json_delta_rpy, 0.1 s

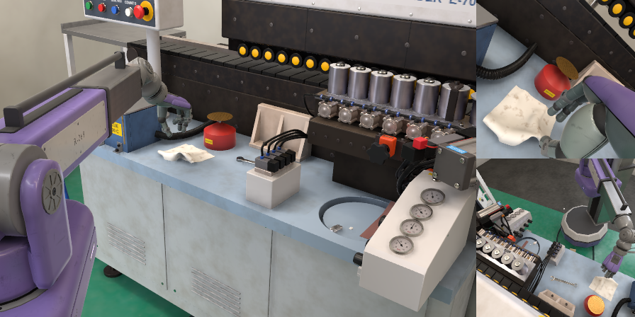R 281 791 135, 7 6 -100, 78 62 9, 29, tips 15 26 122, 24 70 123, 6 70 123, -9 31 78, -18 32 70. Camera 297 -590 669, 11 90 -41, 99 -11 2

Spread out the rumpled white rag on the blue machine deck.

{"arm": {"position": {"x": 1.8, "y": 1.6, "z": -2.0}}}
